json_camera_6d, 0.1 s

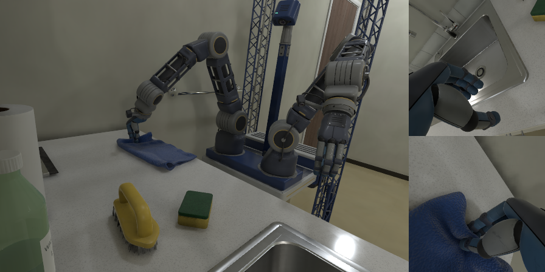R -281 16 959, -1 97 23, -74 -16 66, 4, tips 12 28 105, 19 43 106, 4 45 107, -11 39 102. L 252 65 521, -7 95 30, 43 -24 87, 40, tips 13 -13 105, 18 -66 105, 3 -66 105, -11 -66 102. Camera 1245, 7 -95 -30
{"right": {"position": [-0.281, 0.016, 0.959], "rotation": [-0.677, 0.166, -0.717, -0.736, -0.162, 0.658], "gripper": 0.004, "thumb": [0.012, 0.028, 0.105], "index": [0.019, 0.043, 0.106], "middle": [0.004, 0.045, 0.107], "ring": [-0.011, 0.039, 0.102]}, "left": {"position": [0.252, 0.065, 0.521], "rotation": [-0.898, -0.193, 0.396, 0.435, -0.239, 0.868], "gripper": 0.040, "thumb": [0.013, -0.013, 0.105], "index": [0.018, -0.066, 0.105], "middle": [0.003, -0.066, 0.105], "ring": [-0.011, -0.066, 0.102]}}

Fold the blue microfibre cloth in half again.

{"right": {"position": [-0.278, 0.014, 0.956], "rotation": [-0.671, 0.168, -0.722, -0.741, -0.178, 0.647], "gripper": 0.000, "thumb": [0.016, 0.057, 0.092], "index": [0.016, 0.027, 0.099], "middle": [0.004, 0.033, 0.101], "ring": [-0.011, 0.038, 0.102]}, "left": {"position": [0.251, 0.065, 0.521], "rotation": [-0.898, -0.193, 0.397, 0.435, -0.239, 0.868], "gripper": 0.040, "thumb": [0.013, -0.013, 0.105], "index": [0.017, -0.066, 0.105], "middle": [0.003, -0.066, 0.105], "ring": [-0.011, -0.066, 0.102]}}
